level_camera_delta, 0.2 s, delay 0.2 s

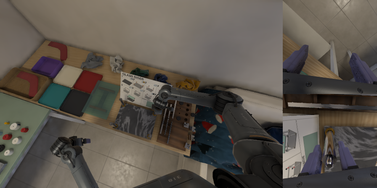R 120 836 203, 0 100 0, -8 0 -100, 38. L -420 824 -37, 0 100 0, -96 0 -30, 94. Base. Head -17 68. Camera 987, 0 92 38, 100 0 0

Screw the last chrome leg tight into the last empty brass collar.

R500501500500397500500 L500500500 B500500500
